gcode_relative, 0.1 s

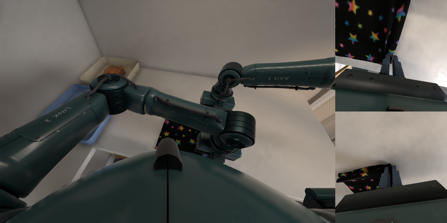R 413 -170 815, -7 9 -99, -25 -97 -7, 8. L 259 -134 817, 10 4 -99, -23 -97 -7, 9. Base. Head 0 52. Camera 104 0 1251, 62 0 -78, 0 -100 0

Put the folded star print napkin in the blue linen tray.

T1 G91 G1 X0.0 Y0.0 Z0.0 A0.0 B0.0 C0.0 S4.4
T2 G91 G1 X0.0 Y-0.3 Z0.1 A-0.2 B-0.1 C-0.1 S5.1
